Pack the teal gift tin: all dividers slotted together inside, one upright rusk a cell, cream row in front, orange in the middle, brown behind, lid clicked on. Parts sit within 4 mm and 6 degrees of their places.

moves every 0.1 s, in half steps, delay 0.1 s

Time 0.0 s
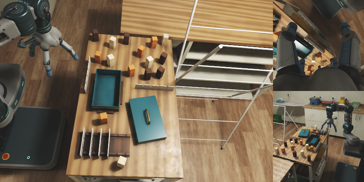C559 R428690401500600500501500600160t500407658i593500658m500593658r407500658e381633350

hold
R500494500
R500480500e500482500
R500464500e500464500
R500450500e500452500
R500444500e497452500
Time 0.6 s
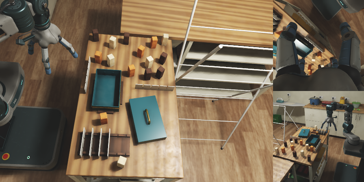C559 R428684401500600500501500600160t500407658i593500658m500593658r407500658e381630350

R500446500e497452500
R500454500e500454500
R500468500e504464501
hold
hold
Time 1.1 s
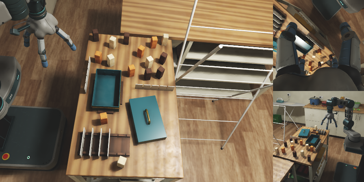C559 R428673401500600500501500600160t500407658i593500658m500593658r407500658e381617350

hold
hold
hold
B500500502
B499500509
B498500522
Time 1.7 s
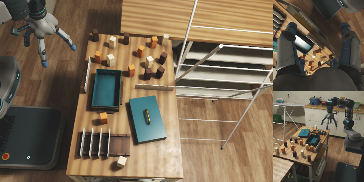C559 R428673401500600500501500600160t500407658i593500658m500593658r407500658e381617350

R499500502 B497500537
B496500550
R499500502 B495500560
R499498502 B494500568
R499498502 B494500572
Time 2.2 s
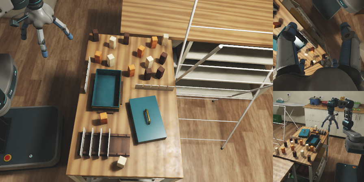C559 R421674415500600500487500599160t500407658i593500658m500593658r407500658e382617357

B494500574
B493500574
B493500571
B494500564
B496500555
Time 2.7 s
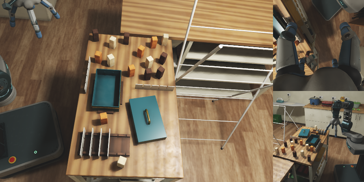C559 R403673438500600500460500592160t500407658i593500658m500593658r407500658e382617372

B497500544
R501500498 B497500531
B498500517
B503500508
R503500500 B514500512
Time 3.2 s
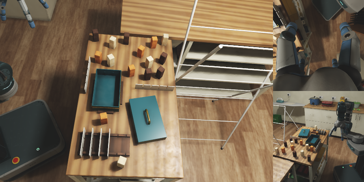C559 R391673448500600500447500585160t500407658i593500658m500593658r407500658e380617379

R504502501 B529501525
B543501538
R502504504 B550502543
B550502544
R497500500 B544501539
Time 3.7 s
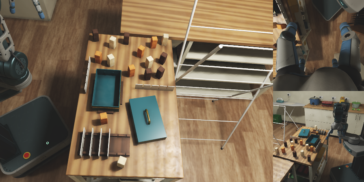C559 R397673464500600500438500579160t500407658i593500658m500593658r407500658e393617395

B533501527
B518500515
R498498496 B506500500
B503500486
B506500474
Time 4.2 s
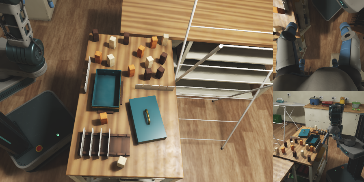C559 R401674479500600500432500573160t500407658i593500658m500593658r407500658e403617409

R504500501 B511500463
B514499452
B516499443
B518499436
B520499431
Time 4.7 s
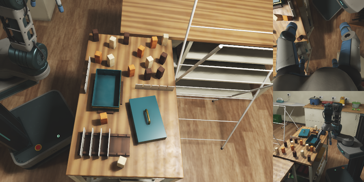C559 R418673474500600500443500582160t500407658i593500658m500593658r407500658e409617405

R503502500 B522498425
B522498422
R501500498 B522498422
B522498425
B522498428
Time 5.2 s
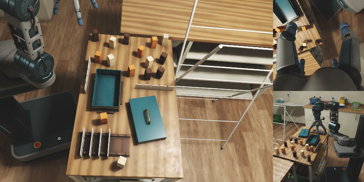C559 R448673458500600500469500595160t500407658i593500658m500593658r407500658e420617394

B520498433
B518499440
B515499449
B512499458
R499498502 B509499468
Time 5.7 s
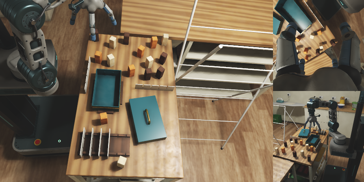C559 R469673438500600500493500600160t500407658i593500658m500593658r407500658e427617383

B506499480
B503500491
R499500502
hold
hold
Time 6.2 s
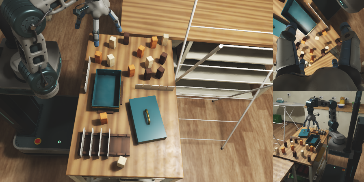C559 R474673432500600500499500600160t500407658i593500658m500593658r407500658e428617379

hold
Ri502500499r498500499
Ri509500496r491500496
Ri515500492r485500492
Ri524500485r476500485
hold
Ri514500490r486500490
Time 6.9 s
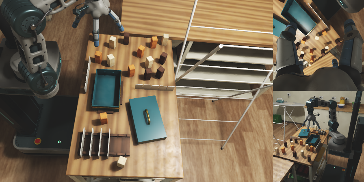C559 R474673432500600500499500600160t500407658i607500651m500593658r393500651e428617379

Ri507500494r493500494
Ri505500496r495500496
hold
R512500497t500511500i503500498m500490500r497500498
R538498485t500512500m500488500
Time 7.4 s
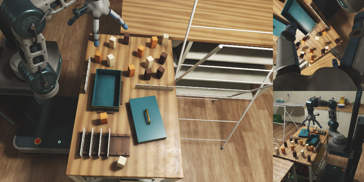C559 R474673432500600500499500600160t500407658i622500639m500593658r378500639e428617379

R566498474t500511500m500489500
R589498466t500510499m500490499e530496527
R596496463t500511500m500489500e535496537
R595494465t500511500m500489500e535498547
R590490464t500512500m500489500e536500553
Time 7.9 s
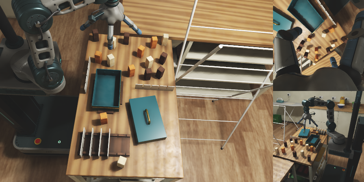C559 R492674425499600501499499600133t500425658i624500638m500577658r376500638e434617385

R588488467t500511500m500489500e534500562
R587486469t500511500m500489500e540502571
R590486469t500512500m500489500e555506564
R596490463t500512500m500489500e575514540
R603504461t500512500m500489500e590524516
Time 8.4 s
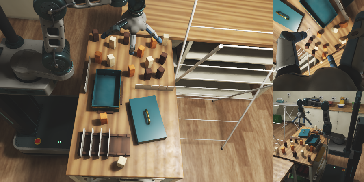C559 R514675416499600500499500600100t500442658i624500638m500561658r376500638e445617401

R601526460501502498500t500512500m500488500e593534498
R592548465t500512500m500488500e583538484
R581566470t500513500m500487500
R569582473t500513500m500487500
R554596480t500513500m500487500
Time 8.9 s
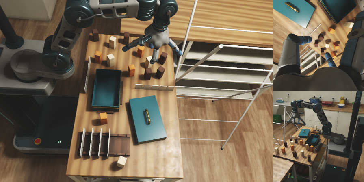C559 R538685407499600500500500600064t500461658i624500638m500544658r376500638e467625401

R542604486t500513500m500487500
R531608488t500513500m500487500
R523610492t500506499m500487499
R515612496500502497500m500493499
R510606497t500508497i498500502m500490496r502500502
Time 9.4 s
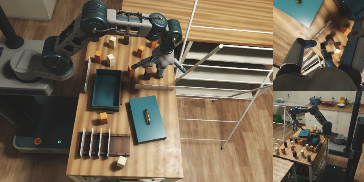C559 R548711403499600501500499600026t500480658i624500638m500525658r376500638e478633399

R504596498t500502500i500500499m500496500r500500499
R502570501t500505498i499500501m500491496r501500501
R500536503t500511494i496500504m500480490r504500504
Rt500501500i501500499m500498500r499500499
Rt500505498i497500503m500493497r503500503
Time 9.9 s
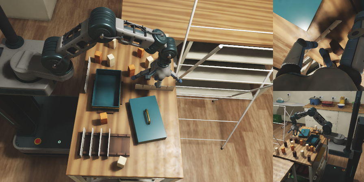C559 R549732403500600500501500600007t500487655i622500640m500513654r378500640e483639399

Rt500495503i502500498m500506504r498500498
Rt500494503i502500498m500508504r498500498
Rm500509505
R500504497
R502522494
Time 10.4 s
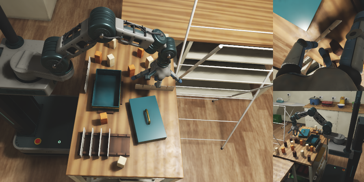C559 R549732403500600500501500600013t500484657i623500639m500515656r377500639e483639399

R505540494
R504544495499500502500
R502536497
R500522500
R500510500
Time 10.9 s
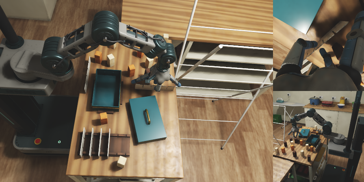C559 R550740401499600500501500600016t500483657i624500639m500518657r376500639e486643399

hold
hold
hold
Rt500510499i504500496m500493499r496500496
hold
Ri504500496m500493499r496500496
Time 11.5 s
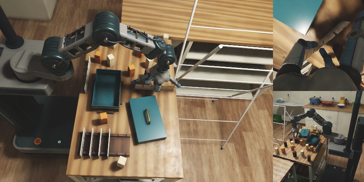C559 R550742401499600500501500600009t500487657i625500637m500515657r375500637e486643399

Ri503500497m500492498r497500497
Rm500491497
Rm500491497
Rt500503500m500490496
Rt500504499m500488494
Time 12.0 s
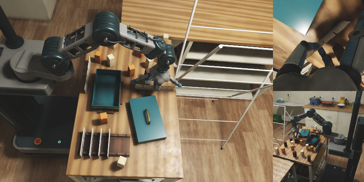C559 R550741401499600500501500600000t500490657i629500634m500509657r371500634e486643399

Rt500506498m500487493
Rt500508496m500488493
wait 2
R498478499498510499500
R496456499500520497500
R488444499500528497500
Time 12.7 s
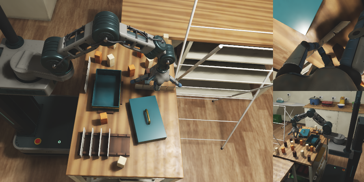C559 R550740401500600499503501600000t500491658i629500634m500508657r371500633e486642399

R480446498501534498500
R472452497500536500500
R464458496500538500500
R456468493500538500500
R451474492500538500500
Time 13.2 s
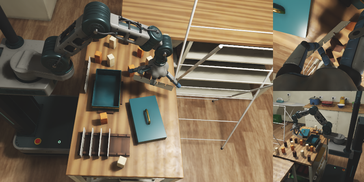C559 R544727401502600499533500594000t500491658i629500633m500508657r371500633e477633399

R449480492498536499500
R445484494498536499500
R443488493500538500500
R444490492500538500500
R444494492499536502500
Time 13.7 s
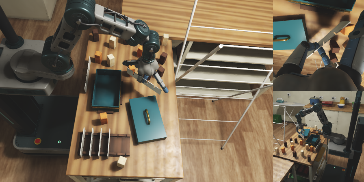C559 R530722399503600498563500578000t500491658i629500633m500508657r371500633e464624399

R443498493497536500500
R445500494497538500500
R444500492500538500500
R444498492500536500500
R443498493499536502500
